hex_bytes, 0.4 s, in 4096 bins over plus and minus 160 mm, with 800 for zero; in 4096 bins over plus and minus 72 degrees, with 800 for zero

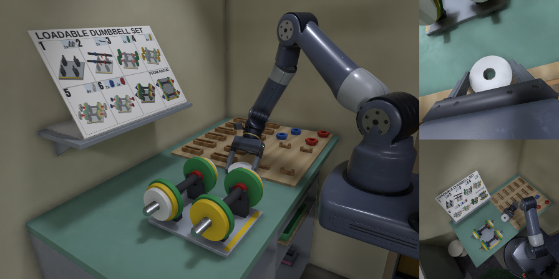R 91 496 939, -37 75 -55, -82 0 57, 88. Base. Camera 517, -1 37 93, 100 3 0

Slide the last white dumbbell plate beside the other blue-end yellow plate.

8448087B78008008004B1800800800
